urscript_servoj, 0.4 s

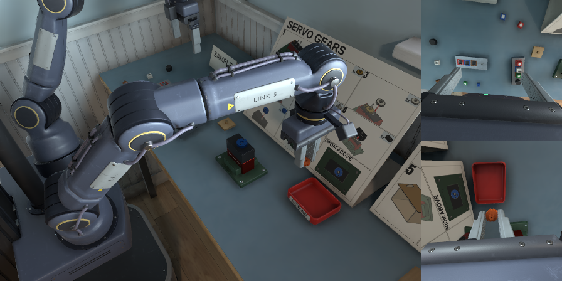R joints 17 31 4 51 -22 92 -105, 529 -435 118, 0 0 -100, -100 1 0, 22. L joints -32 39 -2 48 -16 103 27, 512 47 208, 0 0 -100, 0 -100 0, 110. Torso joints 285. Base. Camera 128 -775 662, 33 64 -69, 85 -53 -8
servoj([0.3009, 0.5427, 0.0711, 0.8987, -0.3808, 1.6101, -1.8348]) # right
rq_move(205) # right
servoj([-0.5538, 0.6749, -0.0429, 0.8373, -0.2837, 1.7982, 0.4770]) # left
rq_move(0) # left
set_torso([0.285])
set_base([0.000, 0.000, 0.0000])

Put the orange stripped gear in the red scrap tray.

servoj([0.3876, 0.5931, 0.0611, 0.8928, -0.3708, 1.5335, -1.9085]) # right
rq_move(216) # right
